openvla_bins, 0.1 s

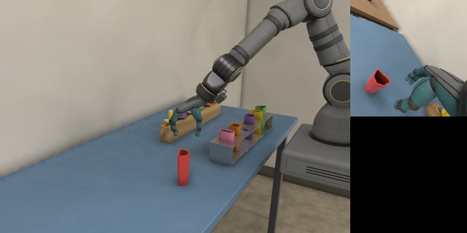R 34 45 898, 0 95 31, -98 -6 17, 50, tips 12 8 105, 20 70 106, 5 71 105. Base. Camera 452, 1 -95 -30

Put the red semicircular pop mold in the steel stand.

127 134 120 128 127 127 158 128 128 128 128 128 128 128 128 128 128 128 128
